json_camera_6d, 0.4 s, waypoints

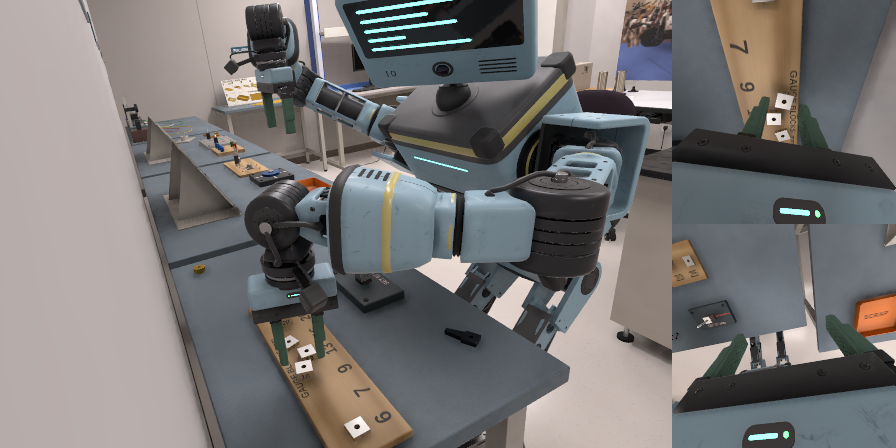R -125 -223 946, 10 92 39, -46 -30 83, 110. L -48 179 591, 9 92 38, -98 16 -15, 40. Base. Camera 439, -10 -92 -38
{"right": {"position": [-0.125, -0.223, 0.946], "rotation": [-0.882, 0.260, -0.394, -0.462, -0.304, 0.833], "gripper": 0.110}, "left": {"position": [-0.048, 0.179, 0.591], "rotation": [0.202, 0.355, -0.913, -0.975, 0.158, -0.154], "gripper": 0.040}, "base": [0.000, 0.000, 0.000]}

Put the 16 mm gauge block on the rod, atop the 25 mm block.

{"right": {"position": [-0.125, -0.223, 0.945], "rotation": [-0.882, 0.256, -0.396, -0.462, -0.295, 0.836], "gripper": 0.110}, "left": {"position": [-0.047, 0.203, 0.601], "rotation": [0.201, 0.355, -0.913, -0.975, 0.158, -0.154], "gripper": 0.040}, "base": [-0.001, 0.000, 0.000]}
